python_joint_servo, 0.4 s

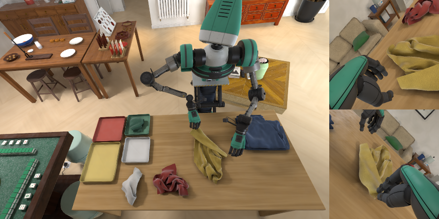R joints 57 69 -86 137 12 -59 76, 399 -146 97, 17 4 -98, 96 21 18, 0, tips 15 38 125, 24 49 125, 4 50 126, -13 47 122, -28 49 109. L joints 41 18 -37 90 24 -69 17, 585 53 106, 6 -3 -100, -93 36 -7, 36, tips 15 -21 125, 21 -72 126, 4 -72 125, -13 -73 122, -28 -75 109. Torso joints 286. Base. Camera 1011 -276 1108, -61 -8 -79, -1 100 -9
right.servo_j([1.001, 1.207, -1.504, 2.392, 0.201, -1.031, 1.322])
right.gripper.move(0.000)
right.move_thumb(0.015, 0.038, 0.125)
right.move_index(0.024, 0.049, 0.125)
right.move_middle(0.004, 0.050, 0.126)
right.move_ring(-0.013, 0.047, 0.122)
right.move_little(-0.028, 0.049, 0.109)
left.servo_j([0.709, 0.308, -0.653, 1.577, 0.423, -1.209, 0.290])
left.gripper.move(0.036)
left.move_thumb(0.015, -0.021, 0.125)
left.move_index(0.021, -0.072, 0.126)
left.move_middle(0.004, -0.072, 0.125)
left.move_ring(-0.013, -0.073, 0.122)
left.move_little(-0.028, -0.075, 0.109)
torso.move(0.286)
base.move(0.000, 0.000, 0.000)

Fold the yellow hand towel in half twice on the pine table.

right.servo_j([1.002, 1.207, -1.503, 2.394, 0.203, -1.033, 1.321])
right.move_thumb(0.017, 0.063, 0.115)
right.move_index(0.020, 0.037, 0.121)
right.move_middle(0.004, 0.044, 0.123)
right.move_ring(-0.013, 0.048, 0.121)
left.servo_j([0.772, 0.220, -0.747, 1.368, 0.393, -1.150, 0.343])
